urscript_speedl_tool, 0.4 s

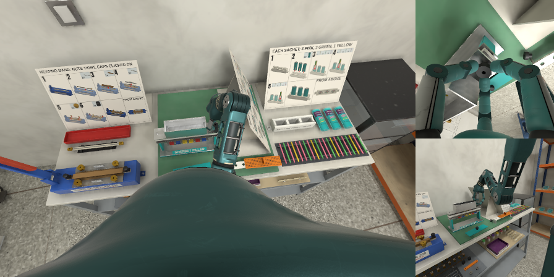R 33 661 416, -11 99 2, 37 6 -93, 21, tips 0 -20 151, 16 9 150, -15 9 151. Base. Head -7 62. Camera 824, 0 88 47, 100 0 0

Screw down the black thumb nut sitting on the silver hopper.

speedl(in_tool([-0.001, -0.001, 0.000, -0.11, -0.07, -1.19]), a=5)
rq_move(222)
set_thumb([0.000, 0.007, -0.003])
set_index([-0.011, -0.005, -0.005])
set_middle([0.013, -0.007, -0.006])
set_base([0.000, 0.000, 0.000])
set_head([0.00, 0.00])
